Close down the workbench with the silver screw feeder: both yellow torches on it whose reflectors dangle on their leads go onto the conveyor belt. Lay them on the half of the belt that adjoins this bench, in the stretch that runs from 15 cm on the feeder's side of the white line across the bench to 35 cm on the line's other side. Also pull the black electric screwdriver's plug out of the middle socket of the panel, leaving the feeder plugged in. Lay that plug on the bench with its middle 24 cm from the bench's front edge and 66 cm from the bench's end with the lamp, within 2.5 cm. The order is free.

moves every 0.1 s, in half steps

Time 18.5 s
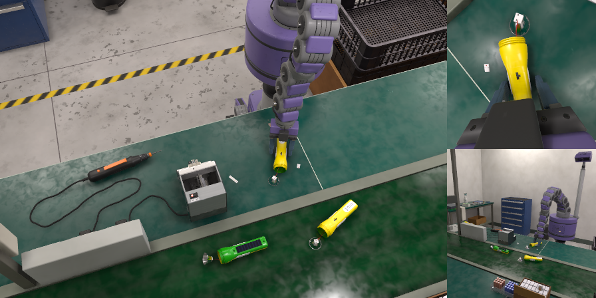C559 R551846458496595469401500513057e563728472

R502498501500500500460
R500498502500500500460
R499496502500500500460
R500496500500500500461
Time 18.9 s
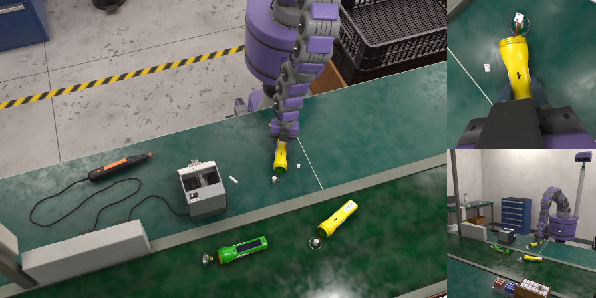C559 R551846458496595470401500513037e563728472

hold
R500494502
R500474500
R500452498
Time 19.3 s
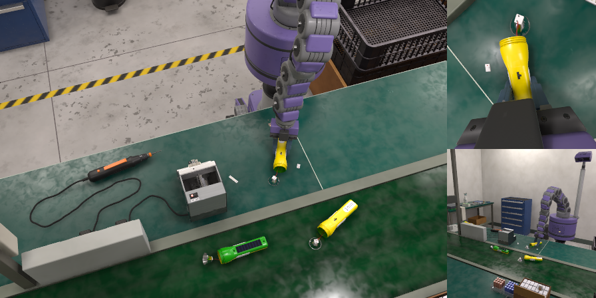C559 R551844458496595469401500513037e563726472

R499440496
R501434494
R502430491
R504428493
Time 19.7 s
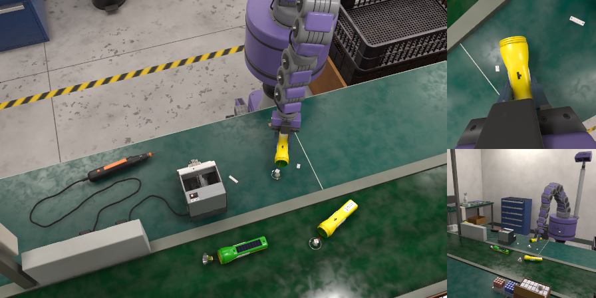C559 R552831456496595469401500513037e561712477

R503438495
R503456495
R501476498
R500490502
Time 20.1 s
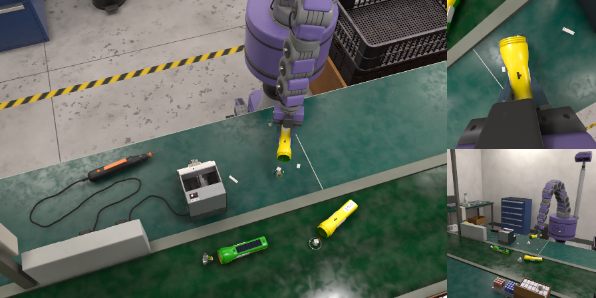C559 R552821455496595470401500513037e560702481

hold
hold
hold
hold
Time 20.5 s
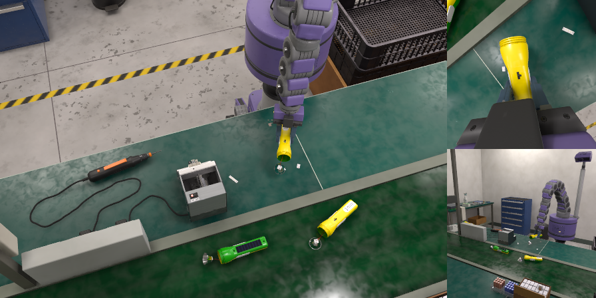C559 R552821455496595470401500513037e560702481

hold
R499498502
hold
hold
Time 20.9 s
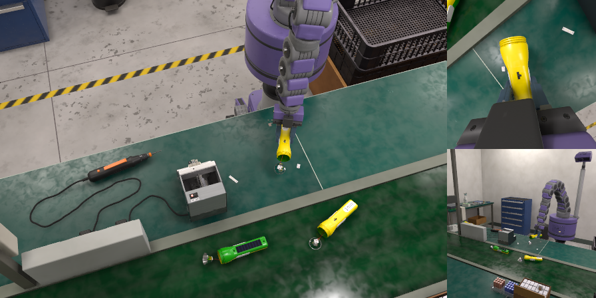C559 R552821455496595470401500513037e560702481

hold
hold
hold
hold
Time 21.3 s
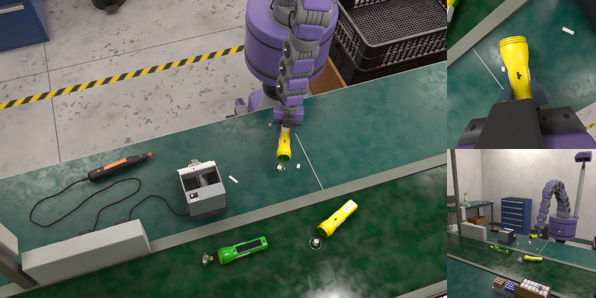C559 R552821455496595470401500513037e560702481

R521496487498502500500
R544494469498506500500
R567494451500510500500
R578492440498512500500
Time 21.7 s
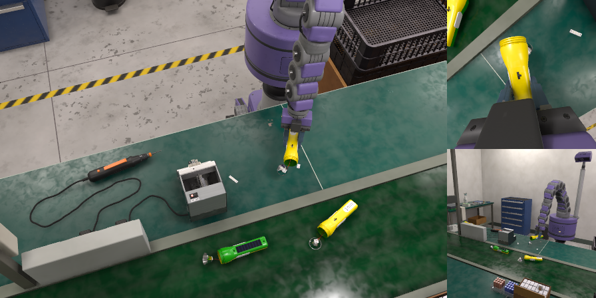C559 R558821451495595469401500516037e569703478

R584492439498514500500
R588490436498514500500
R586492438498514500500
R586492438498516499500
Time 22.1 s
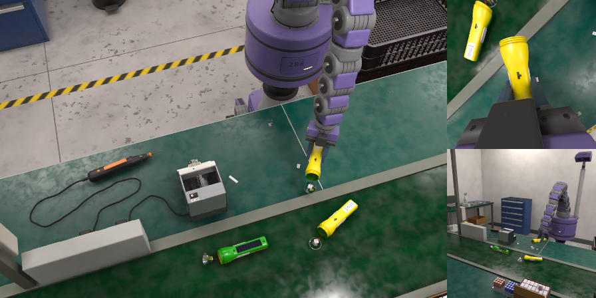C559 R579820435490595470404499528037e589705475

R586494438498518499500
R584494437498518499500
R586496436498522499500
R586496438500526498500e539538474
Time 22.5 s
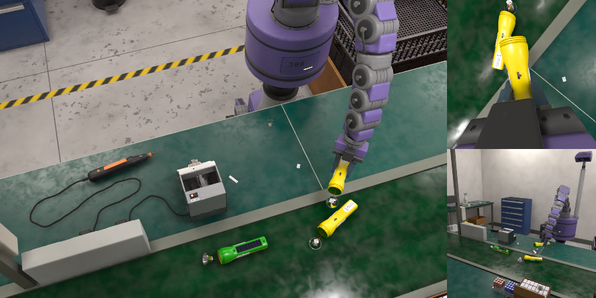C559 R597820421486595472409499542036e604711473

R586496438498528499500e531540458
R578500438498532499500e528546452
R572498440498532499500e532548453
R565502445498532499500e537556458
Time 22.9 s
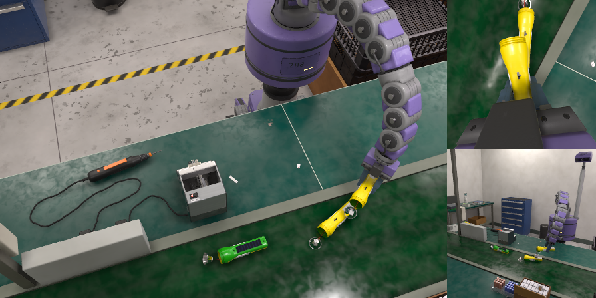C559 R616820408480595476421499561036e612720464

R554516452496530501500e539574466
R546534460496524501500e536592471
R533552476496516501500e533592482
R520564497e528576495
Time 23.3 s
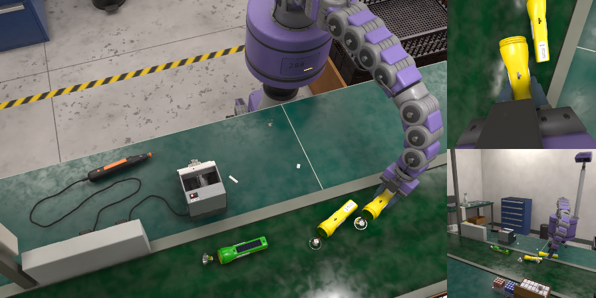C559 R628827399476595479434499575036e620737458

R516562517
R521552528
R523542527
R517532521
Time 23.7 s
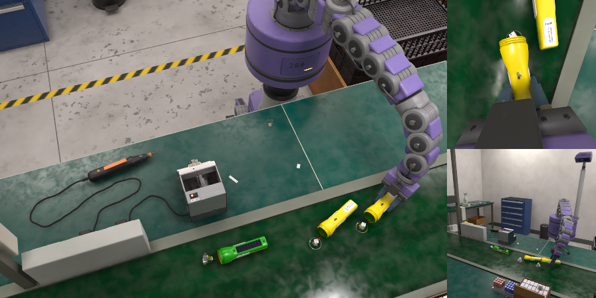C559 R633839403475594478434500575036e625746460

R510526514
R504522509
R501514506
R500504502
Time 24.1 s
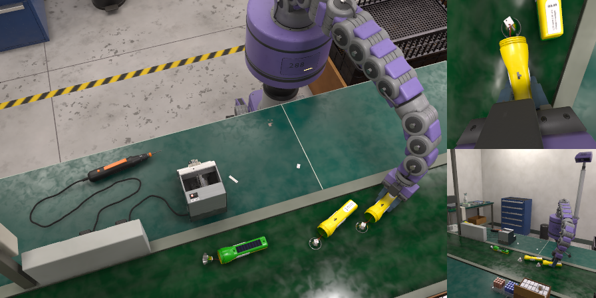C559 R635844405476595479434500575036e626750461

hold
hold
hold
hold
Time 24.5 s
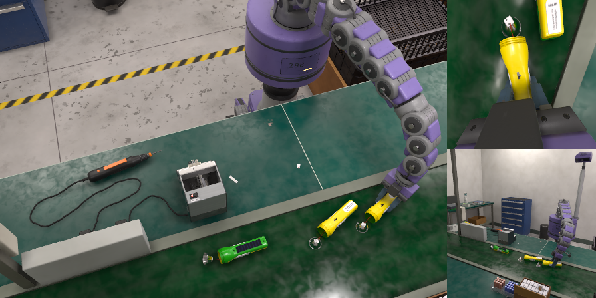C559 R635845405476595479434500575036e626751461

hold
hold
hold
hold
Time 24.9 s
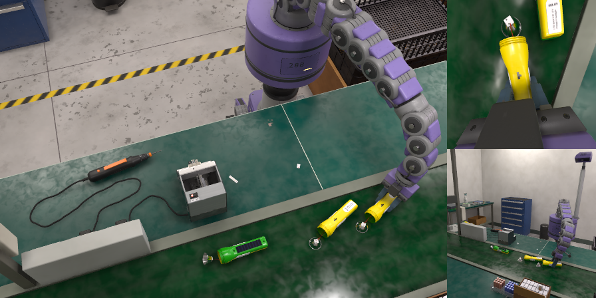C559 R635845405476595479434500575036e626751461

R498496500500500500500
hold
hold
hold
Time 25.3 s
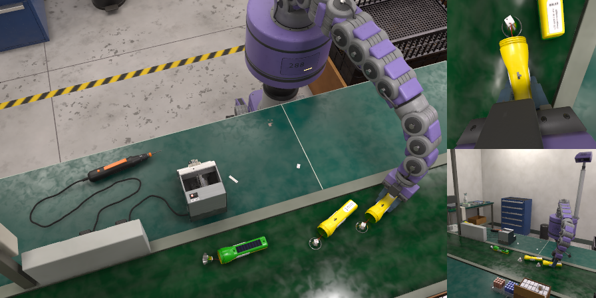C559 R635845405476595479434500575036e626751461

R499496502500500500521
hold
hold
R496498501
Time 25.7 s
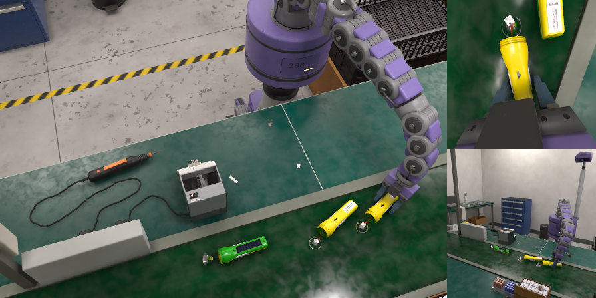C559 R635845405476595479434500575056e626751461

hold
R501482506498502500500
R509458512
R504432518498500500500
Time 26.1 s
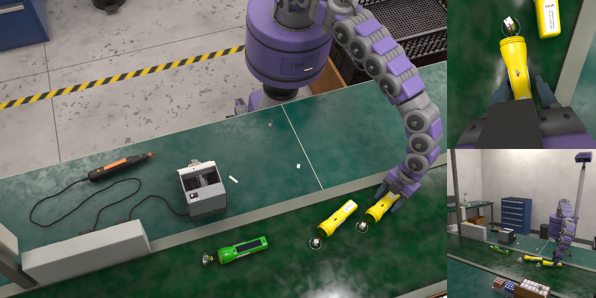C559 R636841406476595479434500575057e627746462

R489418521500498500500
R458424524500496500500
R427442523500496502500
R404458521500496502500
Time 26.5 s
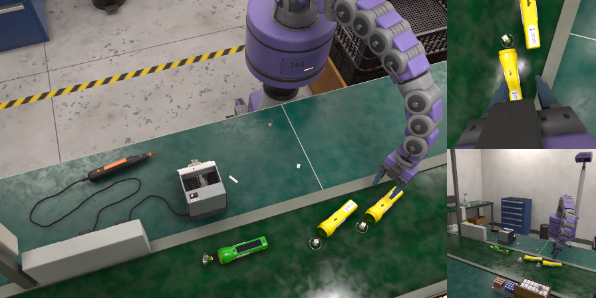C559 R628827411476594477432501574057e623727465

R399464518500494500500
R400466520500494500500
R398466520500494502500
R398468520500494502500
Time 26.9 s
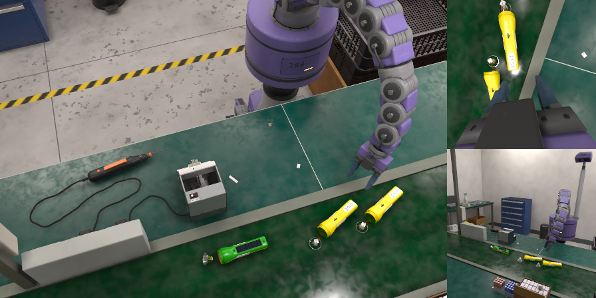C559 R607820416477594475429501570057e610714467

R398470520500494502500
R398468520500494502500
R398472520499492502500
R396474521499492502500
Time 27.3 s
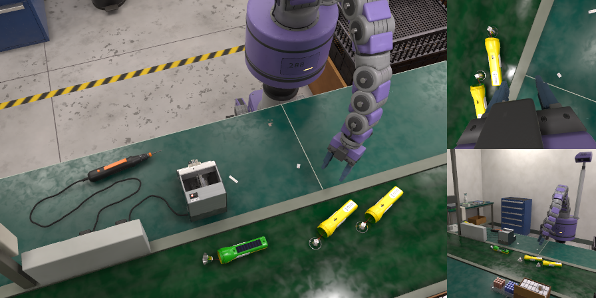C559 R585814420477593473425501566057e596705470

R398472520498492500500
R398476522500492502500
R399474518499490502500
R398476522500490502500
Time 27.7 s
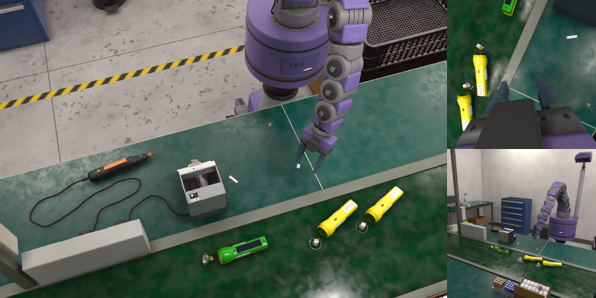C559 R563809424478593470420501561057e580699473

R398478522500490500500
R398476520498492500500
R398476522499492502500
R398476522499490502500
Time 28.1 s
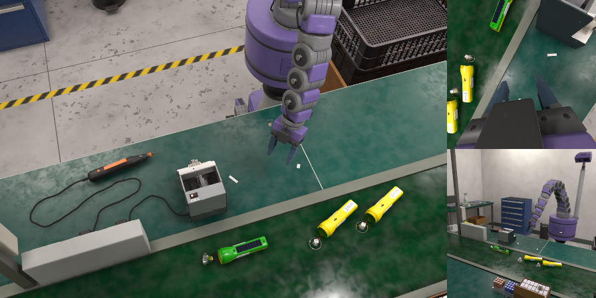C559 R541804429479592467416501555057e561693477

R398478522499490502500
R404478521499492502500
R416478518497492503500
R433482514497494503500
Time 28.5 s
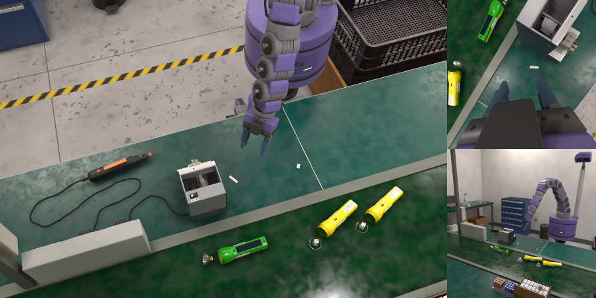C559 R521800433481592465413500549057e541690483

R457488510498496500500
R479492505500498500500
hold
hold
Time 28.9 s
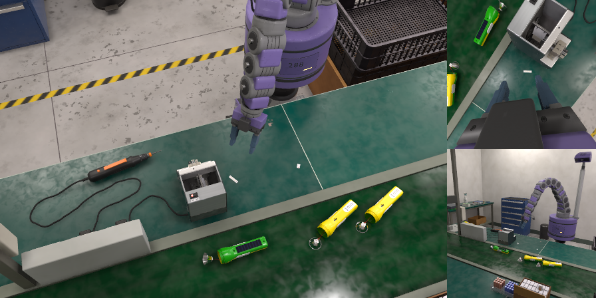C559 R514799435481591464412500547057e534689485

R502496501
hold
hold
hold
R502496501
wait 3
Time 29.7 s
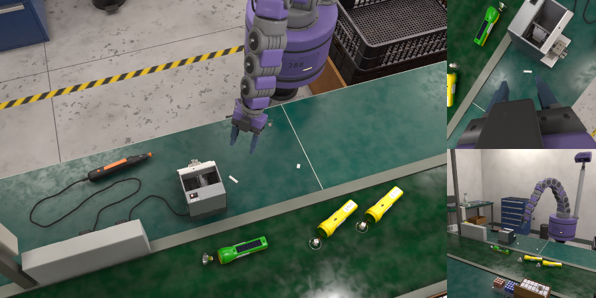C559 R515799434481591464412500547057e535689485

B500497500
B501491500
R499496502 B502482500
B503472499
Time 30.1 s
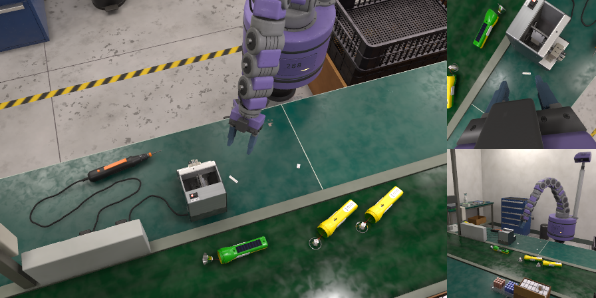C559 R511798433480591464412500547057e531689484

B504462499
B505455499
B505449499
B506443499
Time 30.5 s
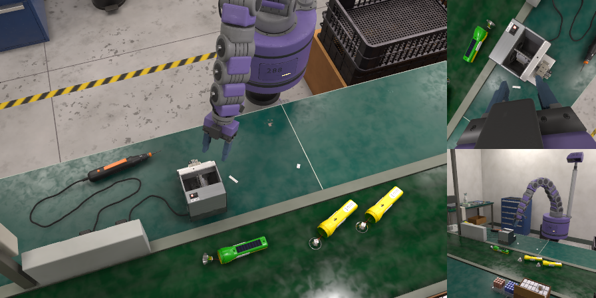C559 R490799427481591464412500547057e511690479

B507438499
B507434499
B507432499
B507431499
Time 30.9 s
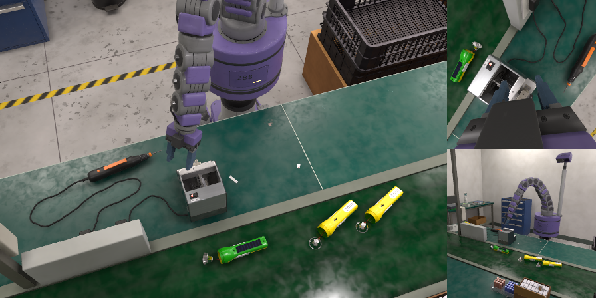C559 R462799419481591464412500547057e485689471

B507431498
B507432498
B507435499
B507439499
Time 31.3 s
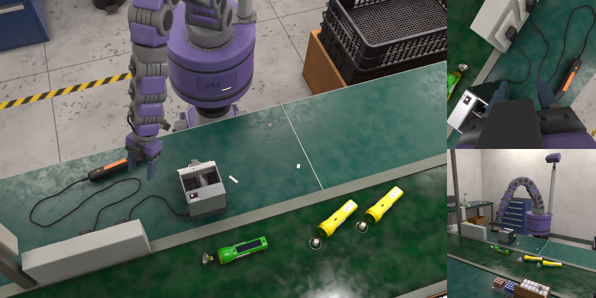C559 R433799410481591464412500548057e457689462

B506444499
B505451499
B505458499
B504466499
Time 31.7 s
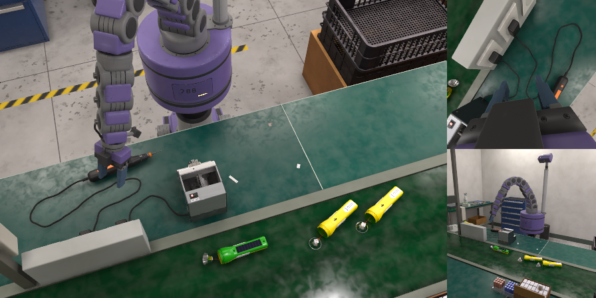C559 R413799405481591464412500548057e436689456

B503475500
B502484500
B500493500
hold
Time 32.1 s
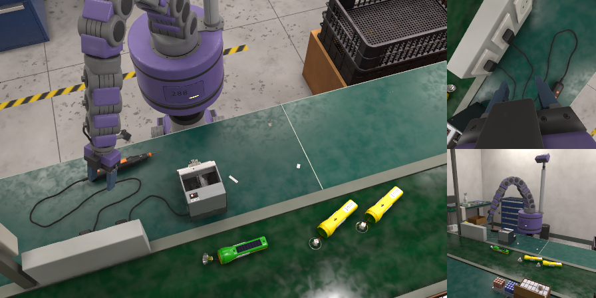C559 R407799403481591464412500548057e430689453

hold
hold
hold
hold
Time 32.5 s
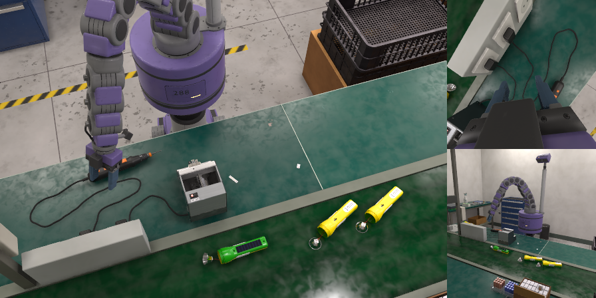C559 R408799403480591464412500548057e429689454

hold
hold
hold
hold
R493500496492494502500
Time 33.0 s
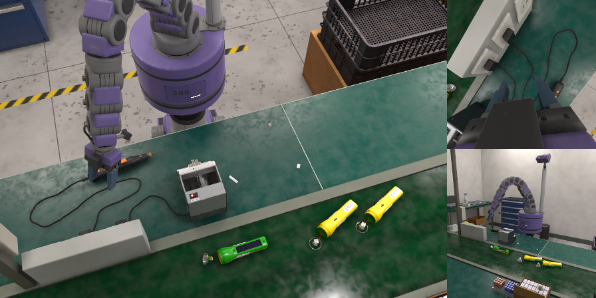C559 R407799403481591464412500548057e428689454

R485504487486488501500
R479506482480484501500
R476508479474480502500
R475510481470478503500
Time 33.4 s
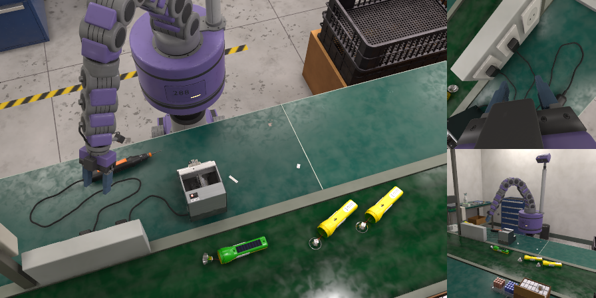C559 R403801399484585450407504538057e428694453

R475510481469476501500
R475510483469476501500
R477512483470476503500
R480514484470476503500
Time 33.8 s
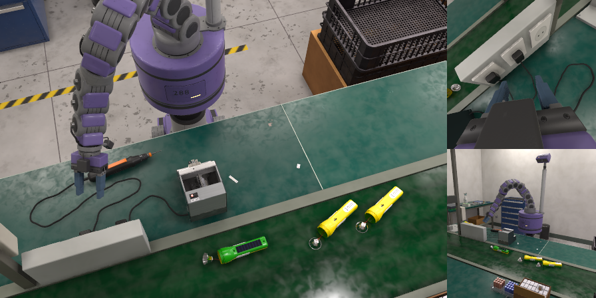C559 R398804394492572431402508520057e425705451

R482512484469476501500
R483510488469478501500
R485512489470478503500
R487512491470476503500
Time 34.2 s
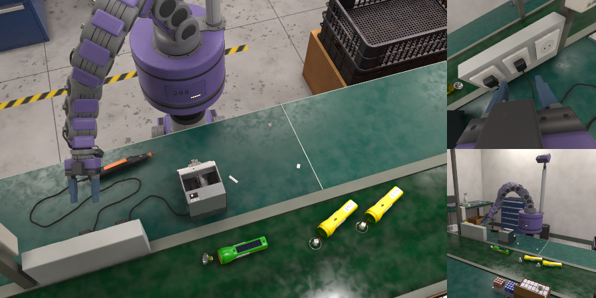C559 R394807391502559419400509504057e414718453

R488514493469476501500
R488516493469476501500
R490512492467478502500
R491512496472480503500
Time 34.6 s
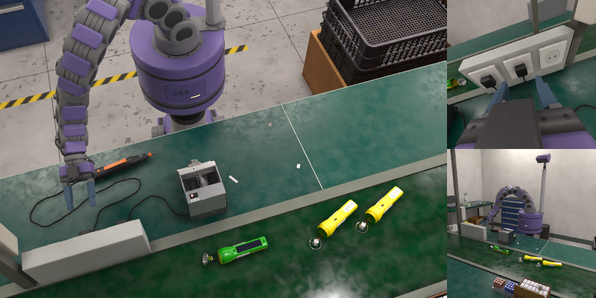C559 R391811387518538409402505483057e398733458

R491506496474480502500
R494504499480484501500
R497504503488490501500
R500500502494496501500
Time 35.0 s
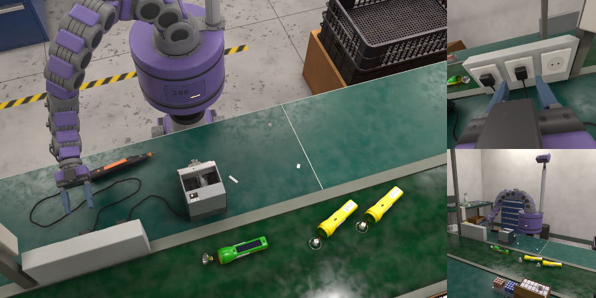C559 R389813386528525407404501471057e385743464

hold
hold
hold
hold
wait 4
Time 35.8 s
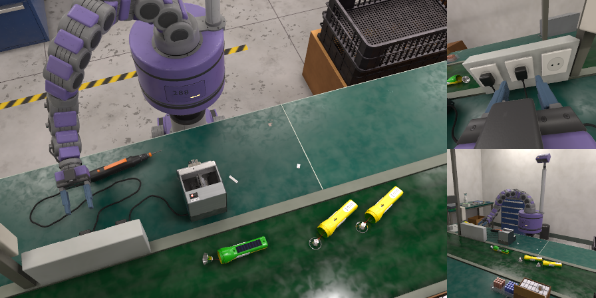C559 R389813386528525407404500471057e385744465

R512510481
R521524458
R524528447e501548487
R521520450498500500500
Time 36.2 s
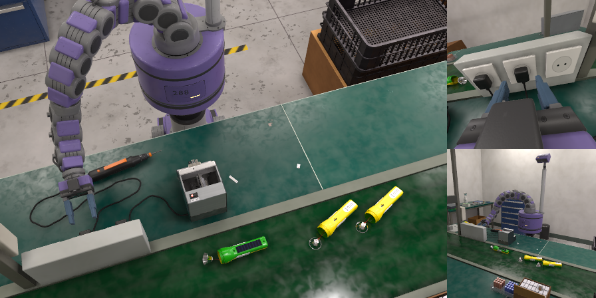C559 R392818378529525407404500470057e385750462

R515514461
R513510466
R510504473
R510500475
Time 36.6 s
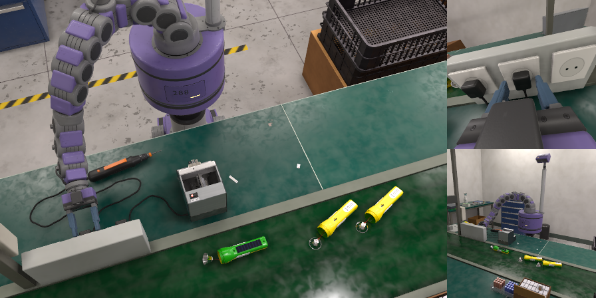C559 R395821370529524407405500470057e385756460

R506500484
hold
hold
R500496502500500500460
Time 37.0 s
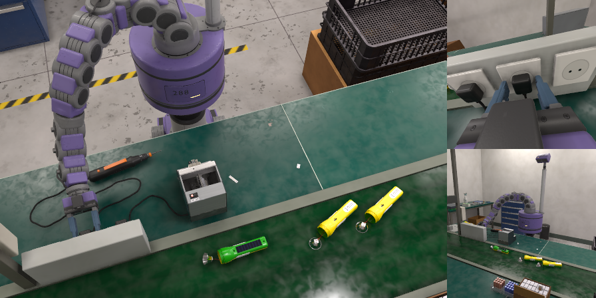C559 R396822368529524407404500470057e386757459

R500496502500500500460
R500496502500500500460
R502496501500500500460
R505496503500500500464
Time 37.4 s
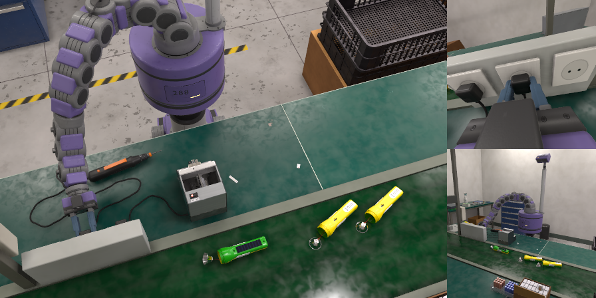C559 R395822368529524407404500470035e385757459

hold
R503496503
R502496508
R501496512
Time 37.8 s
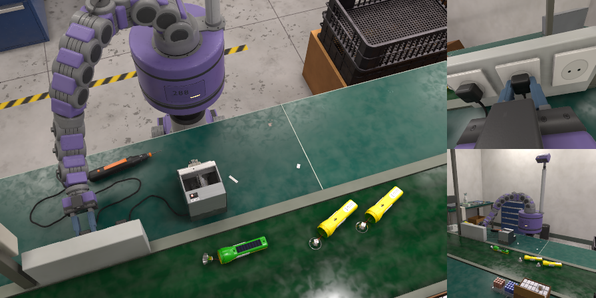C559 R395822368529524407404500471035e386757459

R500496516
R497496523
R496496528
R495496532
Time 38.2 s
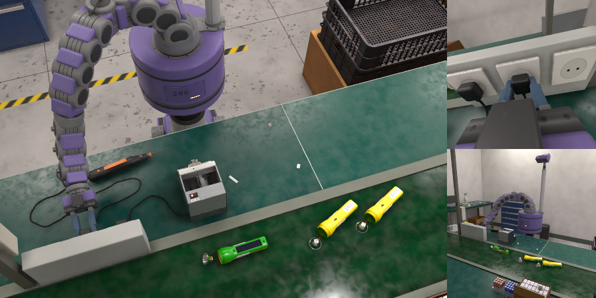C559 R395822369528524407404500471035e386756459

R494496534
R495496530
R493496530
R491498531
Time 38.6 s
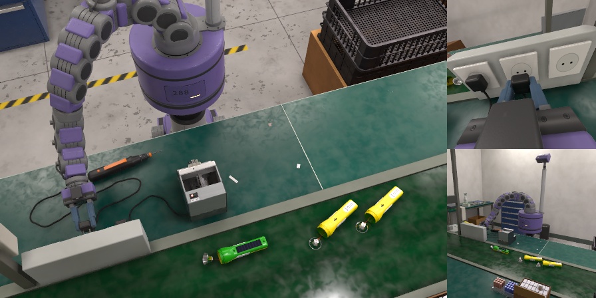C559 R393821376529524407404500471035e384754462

R495498522
hold
hold
hold
